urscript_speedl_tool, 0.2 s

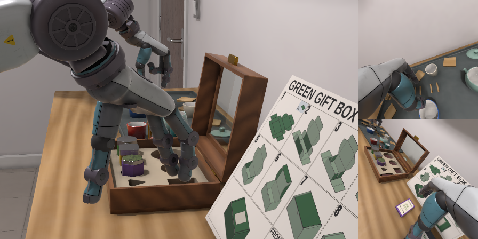R -53 260 671, 0 100 0, 74 0 67, 119, tips 21 -14 152, 30 130 154, 6 130 155. L -75 311 1629, 0 100 -1, -86 -1 -52, 30, tips 21 -23 153, 22 -93 155, 8 -54 93. Base. Camera 423, 0 26 97, 100 -1 0

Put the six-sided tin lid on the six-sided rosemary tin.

speedl(in_tool([0.000, 0.000, 0.000, 0.00, 0.00, 0.00]), a=5) # right
rq_move(0) # right
set_thumb([0.000, 0.000, 0.000]) # right
set_index([0.000, 0.000, 0.000]) # right
set_middle([0.000, 0.000, 0.000]) # right
speedl(in_tool([-0.167, -0.111, 0.000, 0.01, -0.02, -0.10]), a=5) # left
rq_move(192) # left
set_thumb([0.000, 0.000, 0.000]) # left
set_index([0.000, 0.000, 0.000]) # left
set_middle([0.000, 0.000, 0.000]) # left
set_base([0.000, 0.000, 0.00])
